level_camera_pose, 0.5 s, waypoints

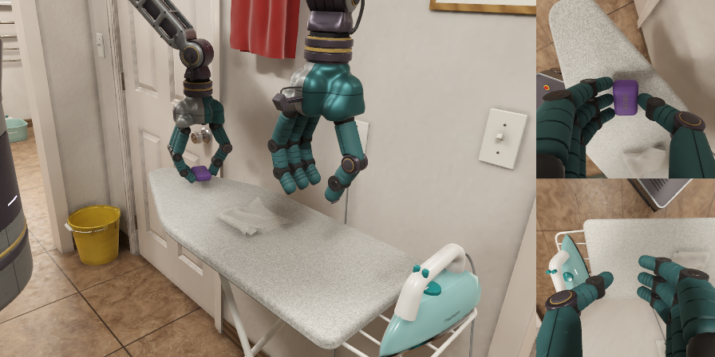R 109 327 777, 1 100 0, -68 0 74, 50, tips 0 -40 232, 37 38 235, 0 38 234, -37 38 234. L -192 494 1250, 1 100 1, 94 -1 35, 48, tips 0 39 232, 37 -37 235, 0 -37 234, -37 -36 234. Camera 1427, 1 38 92, 100 -4 0
R527582444501600500432500574050t500500500i500500500m500500500r500500500 L452624563501600501594499535048t500500500i500500500m500500500r500500500

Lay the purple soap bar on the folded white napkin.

Ri500499500r500499500 L466614544501600500591499541033t500492498i500506499m500503499r500505499
